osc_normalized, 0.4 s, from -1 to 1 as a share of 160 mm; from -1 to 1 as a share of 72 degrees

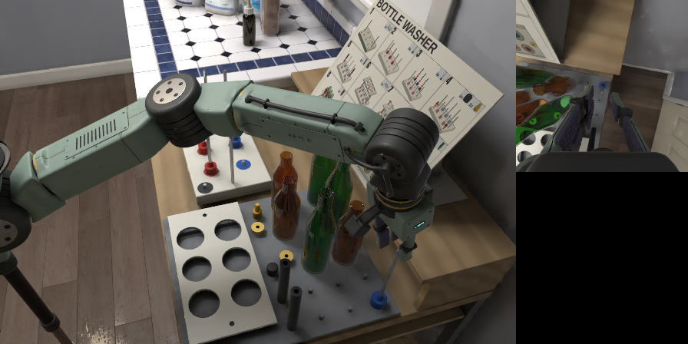R 861 -233 1012, 26 5 -97, 18 -98 0, 28. Base. Camera 526 -566 1582, 20 68 -70, 96 -27 1

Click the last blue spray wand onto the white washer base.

[0.092, 0.007, -0.283, 0.000, 0.000, 0.000, 0.54, 0.000, 0.000, 0.000]
